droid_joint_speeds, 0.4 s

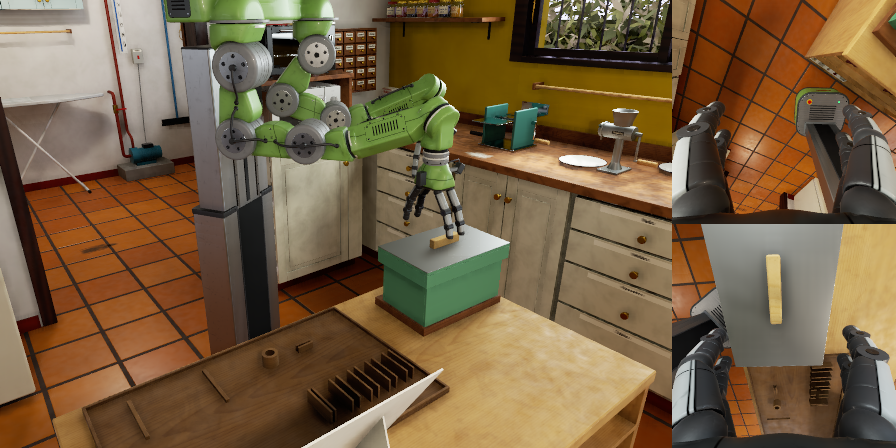R joints -11 -6 82 33 53 -138 96, 531 -107 256, 1 1 -100, 85 -53 1, 126, tips 19 -73 147, 18 74 147, -18 74 147, -18 -74 147. L joints 27 -40 96 55 59 -146 122, 395 355 256, 0 0 -100, 0 -100 0, 126, tips 18 74 147, 18 -74 147, -18 -74 147, -18 74 147. Torso joints 832. Base. Camera 787 -1255 725, -38 85 -38, 92 40 -1

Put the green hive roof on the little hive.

[0.30, -0.36, 0.19, 0.23, 0.11, -0.15, -0.19, 0.00, 0.000, -0.003, 0.000, 0.000, 0.000, 0.000, 0.000, 0.000, 0.000, 0.000, 0.000, 0.000, 0.00, 0.01, -0.01, 0.01, 0.01, -0.02, 0.01, 0.00, 0.000, 0.000, 0.000, 0.000, 0.000, 0.000, 0.000, 0.000, 0.000, 0.000, 0.000, 0.000, -0.001, 0.000, 0.000, 0.000]
